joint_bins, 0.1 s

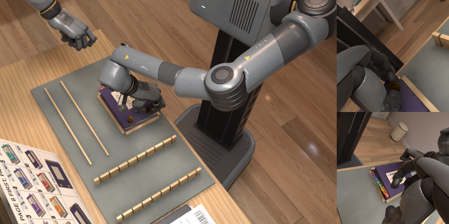R joints 8 98 -34 97 -47 77 64, 378 -366 174, 0 0 -100, -31 95 0, 18, tips 17 22 108, 26 70 109, 6 44 75, -13 40 66. L joints 78 5 -93 79 110 -92 -126, 350 -87 45, -2 1 -100, 85 -53 -2, 6, tips 18 -29 108, 25 -58 109, 6 -45 64, -14 -43 57. Torso joints 730. Camera 903 357 1091, -47 -31 -83, -63 77 6

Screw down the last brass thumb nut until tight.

128 128 128 128 128 128 128 48 128 128 128 128 128 128 128 128 128 128 128 128 128 128 128 128 128 128 128 20 128 130 128 128 125 129 128 128 128 128 128 128 128
